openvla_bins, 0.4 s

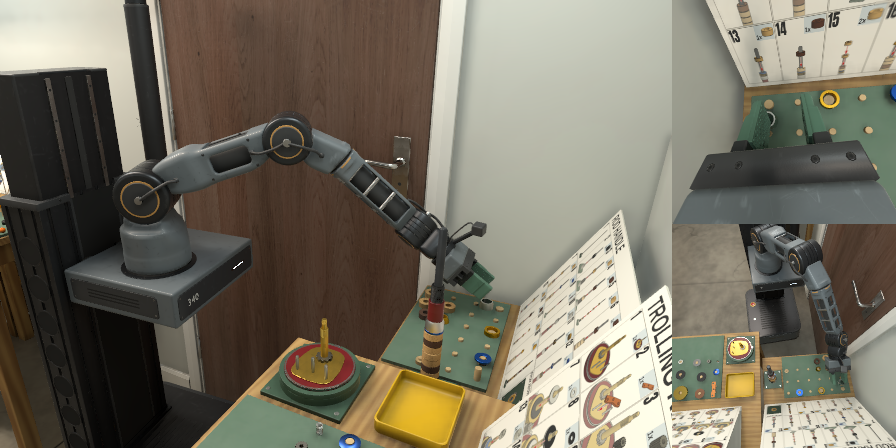R 319 132 1022, 76 64 -8, -38 33 -86, 40. Base. Camera 567, 1 -93 -37

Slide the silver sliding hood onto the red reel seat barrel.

144 134 151 128 126 127 108 128 128 128
